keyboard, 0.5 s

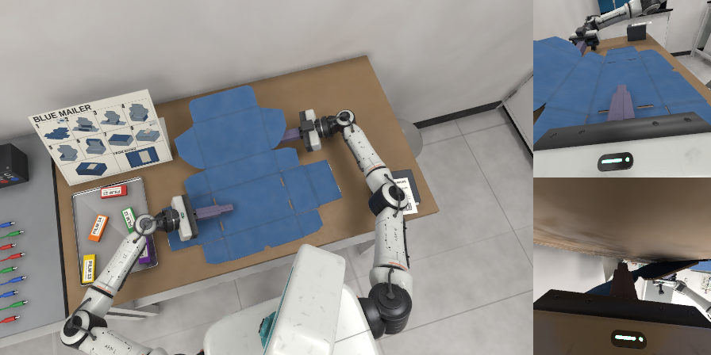R 17 1148 584, -95 31 -11, 11 0 -99, 0. L -111 1163 352, 89 35 31, 33 1 -95, 0. Base. Camera 1181, 1 93 37, 100 -1 0

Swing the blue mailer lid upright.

R> d22 r55 s64 q9
